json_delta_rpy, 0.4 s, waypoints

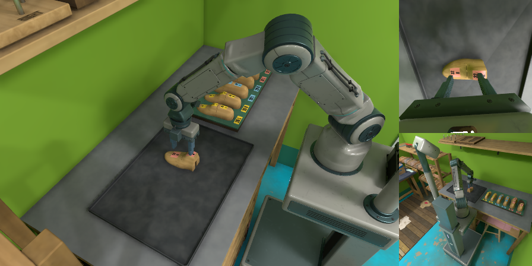R 543 174 81, -1 1 -100, -100 4 1, 58. Base. Camera 202 727 802, 31 -63 -71, -90 -44 0

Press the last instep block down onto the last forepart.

{"arm": {"position": {"x": 0.1, "y": -0.4, "z": 7.8}, "rotation": {"roll": -0.5, "pitch": -0.5, "yaw": 3.8}}, "base": {"forward": 0.2, "left": 0.0, "turn_left": 0.0}}
